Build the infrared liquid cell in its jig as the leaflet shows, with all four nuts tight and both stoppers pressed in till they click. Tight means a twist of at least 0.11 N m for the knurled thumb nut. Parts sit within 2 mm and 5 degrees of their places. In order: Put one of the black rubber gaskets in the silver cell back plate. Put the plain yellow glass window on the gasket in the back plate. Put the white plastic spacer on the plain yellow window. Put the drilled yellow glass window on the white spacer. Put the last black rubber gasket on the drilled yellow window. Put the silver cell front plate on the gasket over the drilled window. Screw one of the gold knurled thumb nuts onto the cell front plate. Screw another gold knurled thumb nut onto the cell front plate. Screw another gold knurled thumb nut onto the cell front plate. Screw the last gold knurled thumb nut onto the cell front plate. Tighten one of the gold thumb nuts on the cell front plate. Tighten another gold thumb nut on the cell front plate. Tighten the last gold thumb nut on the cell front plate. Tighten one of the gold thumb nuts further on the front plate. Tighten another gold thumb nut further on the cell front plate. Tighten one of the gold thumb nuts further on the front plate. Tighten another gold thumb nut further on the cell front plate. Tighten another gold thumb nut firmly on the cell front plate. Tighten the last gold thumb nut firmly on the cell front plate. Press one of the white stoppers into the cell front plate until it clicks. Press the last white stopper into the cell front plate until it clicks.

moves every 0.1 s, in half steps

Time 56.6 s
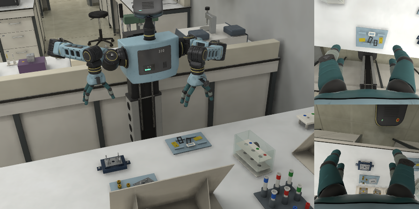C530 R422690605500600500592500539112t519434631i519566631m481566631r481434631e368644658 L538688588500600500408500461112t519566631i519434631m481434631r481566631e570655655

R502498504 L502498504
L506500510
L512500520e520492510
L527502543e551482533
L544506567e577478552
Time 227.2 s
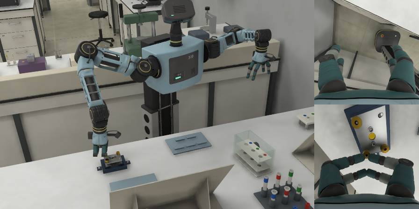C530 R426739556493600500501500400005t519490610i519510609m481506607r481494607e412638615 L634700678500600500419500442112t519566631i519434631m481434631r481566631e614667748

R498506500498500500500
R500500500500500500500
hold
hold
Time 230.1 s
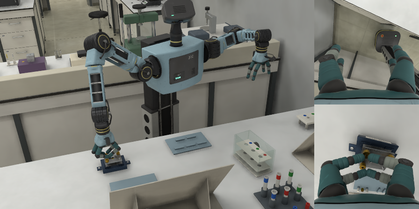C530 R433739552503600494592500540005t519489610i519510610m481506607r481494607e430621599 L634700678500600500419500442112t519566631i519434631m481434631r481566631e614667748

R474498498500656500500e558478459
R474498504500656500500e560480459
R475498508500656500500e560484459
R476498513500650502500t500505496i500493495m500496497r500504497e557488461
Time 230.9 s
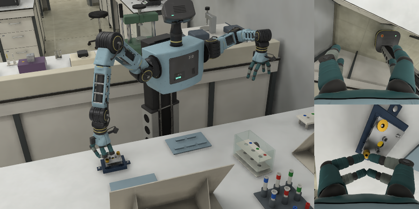C530 R428739553495600495565500424008t519488610i519512610m481508608r481492608e445617589 L634700678500600500419500442112t519566631i519434631m481434631r481566631e614667748

R498500501t500496500i500505500m500507501r500493501
Ri500503499
Rm500504501r500496501
hold
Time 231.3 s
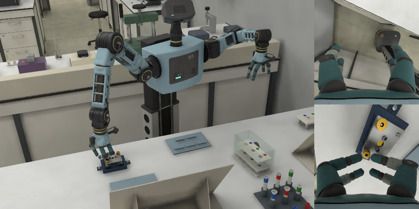C530 R427739553495600495564500423015t519485610i519516609m481514609r481486609e445617589 L634700678500600500419500442112t519566631i519434631m481434631r481566631e614667748

R500498502498492500500t500500499
R504498499493454504500
R510498494489410510500
R517500492488374507500m500501500
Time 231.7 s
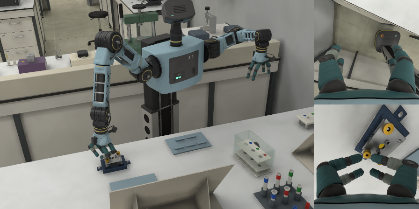C530 R428739553494599490583500444015t519485609i519516609m481514609r481486609e444617590 L634700678500600500419500442112t519566631i519434631m481434631r481566631e614667748

R522500493493356504500r500499500
R523500498496350501500
R524500502498350500500
R523500508498350500500
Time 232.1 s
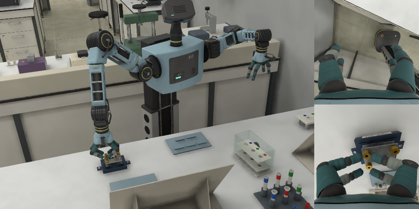C530 R432739552503599487598500522015t519485609i519516609m481515609r481485609e433619598 L634700678500600500419500442112t519566631i519434631m481434631r481566631e614667748

R522500512498350500500
R519500515498350500500
R516500518500350500500
R511500521500350502500
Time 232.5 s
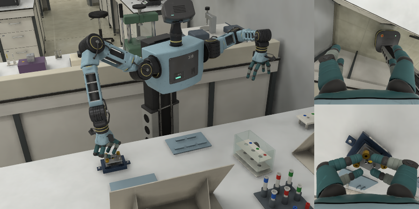C530 R436739554512599493550500587015t519485609i519516609m481515609r481485609e422626607 L634700678500600500419500442112t519566631i519434631m481434631r481566631e614667748

R508500525500348500500e460546529
R504500524500348500500e465542524
R498500524500348500500
R492500523500350500500
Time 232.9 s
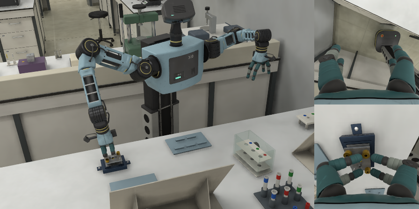C530 R436739558513599504470500595015t519485609i519516609m481515609r481485609e416633611 L634700678500600500419500442112t519566631i519434631m481434631r481566631e614667748

R488500524500350500500
R482498520500350500500
R480498515500350500500
R479500511500348500500
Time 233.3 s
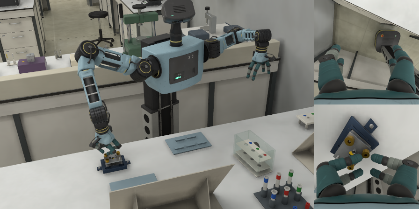C530 R433739562506599512409500542015t519485609i519516609m481515609r481485609e414636612 L634700678500600500419500442112t519566631i519434631m481434631r481566631e614667748

R476500506500348500500e493514502
R475500502500348500500e493514504
R476498496500350500500t500505500i500495500m500495500r500505500
R477500492500350500500
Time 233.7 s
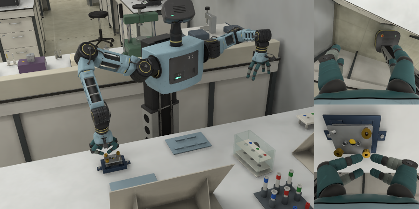C530 R429739562495599512408500462011t519487609i519514609m481513609r481487609e413638612 L634700678500600500419500442112t519566631i519434631m481434631r481566631e614667748

R480500489500356500500t500505500
R486500490500390500500t500505500i500495500m500495500r500505500
R491498494500430502500t500505500i500495500m500495500r500505500
R495500497500464502500t500499500i500500501m500495500r500505500
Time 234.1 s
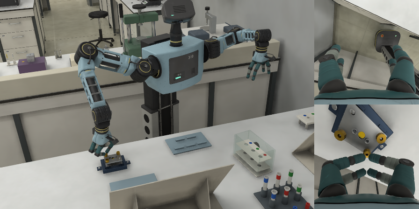C530 R427739560489599507444500417005t519491610i519511610m481508609r481492609e413638613 L634700678500600500419500442112t519566631i519434631m481434631r481566631e614667748

R498502500500490500500t500501499i500499499m500497500r500503500
R505502505500540500500t500503497i500496496m500498498r500502498
R512502511500590500500t500505497i500493495m500496496r500504496
R517500515500630500500t500506496i500491494m500494494r500506494e499504498
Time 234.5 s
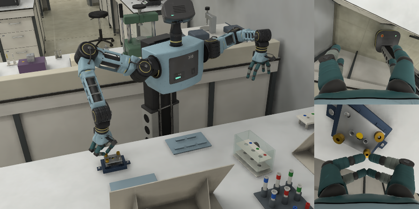C530 R428739561491599510426500433005t519490609i519511609m481506608r481494608e413638612 L634700678500600500419500442112t519566631i519434631m481434631r481566631e614667748

R522500512500648500500
R523500508500656500500m500495496r500505496
R524500504500656498500
R523500498500658498500
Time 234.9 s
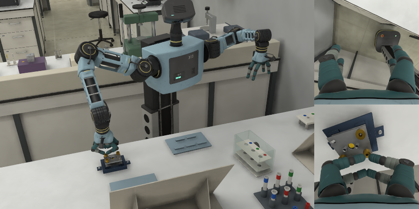C530 R432739562501599513400500510005t519490609i519511609m481506607r481494607e413638612 L634700678500600500419500442112t519566631i519434631m481434631r481566631e614667748

R522500493500658498500
R519500488502658500500
R517500484502658500500e509484498
R511500480500658500500
